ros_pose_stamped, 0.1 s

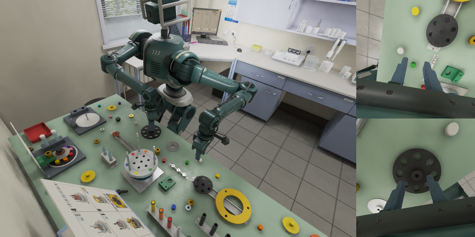R 244 194 53, 0 1 -100, -34 -94 -1, 46. L 199 541 112, 0 0 -100, 97 26 0, 33. Base. Camera 630 855 739, -51 -58 -63, -78 62 7
right_pose: {position: {x: 0.2439, y: 0.1936, z: 0.0533}, orientation: {x: -0.985, y: 0.171, z: 0.000, w: 0.003}}
right_gripper: {position: 0.0464}
left_pose: {position: {x: 0.1989, y: 0.5411, z: 0.1117}, orientation: {x: 0.608, y: 0.794, z: -0.001, w: 0.003}}
left_gripper: {position: 0.0328}
base: {forward: 0.0000, left: 0.0000, turn_left: 0.000}

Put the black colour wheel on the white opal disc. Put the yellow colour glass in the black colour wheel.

right_pose: {position: {x: 0.2440, y: 0.1935, z: 0.0533}, orientation: {x: -0.985, y: 0.171, z: 0.000, w: 0.003}}
left_pose: {position: {x: 0.1701, y: 0.5881, z: 0.0799}, orientation: {x: 0.608, y: 0.794, z: 0.001, w: -0.002}}
base: {forward: -0.0001, left: 0.0000, turn_left: 0.000}
